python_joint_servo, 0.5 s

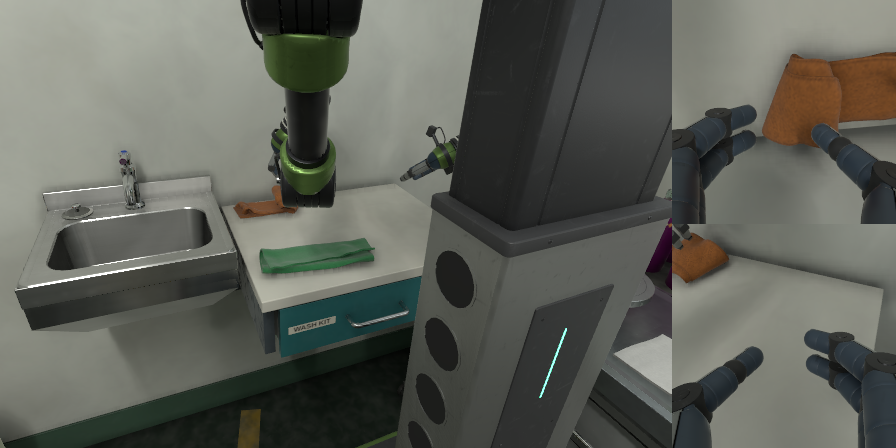R joints 28 -8 121 65 -110 44, 483 -233 949, 70 32 -64, 42 -91 0, 34, tips 0 -26 146, 12 25 147, -12 25 147. L joints -22 28 83 -36 -100 -92, 644 51 916, 16 -16 -97, 32 94 -10, 45, tips 0 31 146, 12 -30 147, -12 -30 147. Torso joints 630. Base. Camera -397 396 1337, 81 -38 -46, -41 -91 4
right.servo_j([0.492, -0.147, 2.119, 1.139, -1.916, 0.764])
right.gripper.move(0.034)
right.move_thumb(0.000, -0.026, 0.146)
right.move_index(0.012, 0.025, 0.147)
right.move_middle(-0.012, 0.025, 0.147)
left.servo_j([-0.380, 0.483, 1.447, -0.621, -1.739, -1.600])
left.gripper.move(0.045)
left.move_thumb(0.000, 0.031, 0.146)
left.move_index(0.012, -0.030, 0.147)
left.move_middle(-0.012, -0.030, 0.147)
torso.move(0.630)
base.move(0.000, 0.000, 0.000)

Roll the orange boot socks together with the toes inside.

right.move_index(0.012, 0.024, 0.147)
left.servo_j([-0.494, 0.489, 1.412, -0.808, -1.732, -1.597])
left.move_index(0.012, -0.031, 0.147)
